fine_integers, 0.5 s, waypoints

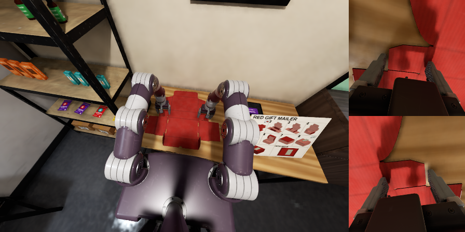R 522 -166 20, 0 5 -100, -1 -100 -5, 84. L 525 158 22, 0 -5 -100, 0 -100 5, 84. Base. Camera 12 8 801, 53 7 -85, 12 -99 0
52243,-16594,2049,-30881,145,-5,8427,52455,15787,2159,30875,-38,-30,8378,0,0,0

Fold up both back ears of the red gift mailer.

52152,-15873,1374,-30781,135,-122,8427,52391,15109,1438,30858,-177,99,8378,12,5,4
